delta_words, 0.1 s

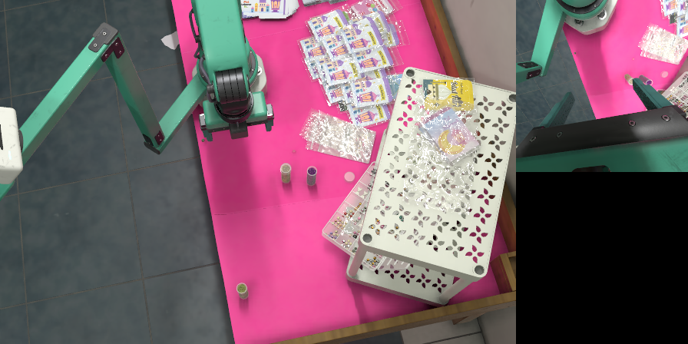R -89 1162 530, -2 100 9, 99 0 16, 106. Camera 1786, -4 93 35, 100 4 0

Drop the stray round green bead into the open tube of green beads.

R left 29 down 61 away 11 tipaway 15 cw 8 tipleft 1 close 3
